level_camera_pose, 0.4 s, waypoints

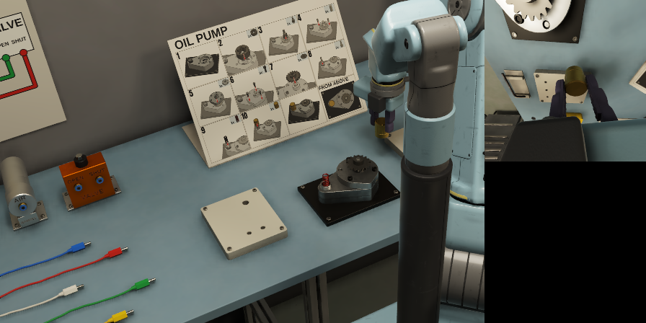R 203 865 1182, 0 100 0, -64 0 77, 29. Camera 972, -7 61 79, 99 12 0
R551716546500600500436500577029

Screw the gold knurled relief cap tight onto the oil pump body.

R539706536500600500413500550000
